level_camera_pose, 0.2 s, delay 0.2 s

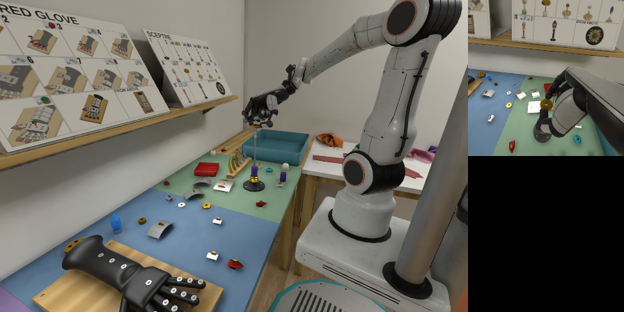R 86 226 875, -29 87 -40, -81 0 59, 16, tips 24 40 155, 25 90 156, 9 64 90, -15 61 80, -31 59 73. Base. Camera 1281, 0 37 93, 100 0 0
R521557469471587460419500559016t500500500i500500500m500500500r500500500l500500500 B500500500

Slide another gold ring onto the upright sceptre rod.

R521559469470587460419500559001t500504499i501496498m500500499r500500499
